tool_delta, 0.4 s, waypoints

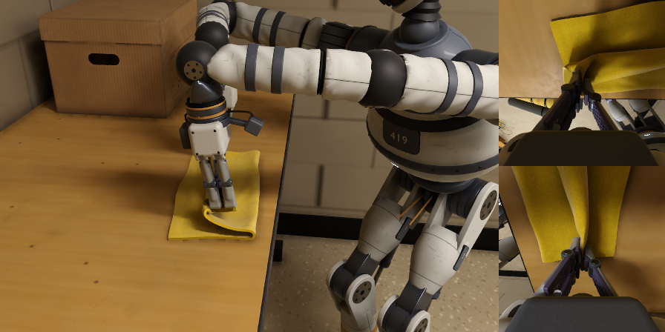R -64 453 965, 4 100 0, -99 4 11, 4. L -44 432 717, 14 99 -2, 11 0 99, 4. Camera 494, 0 46 89, 100 0 0

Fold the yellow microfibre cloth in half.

R499483480504500495496 L488501477498499495498
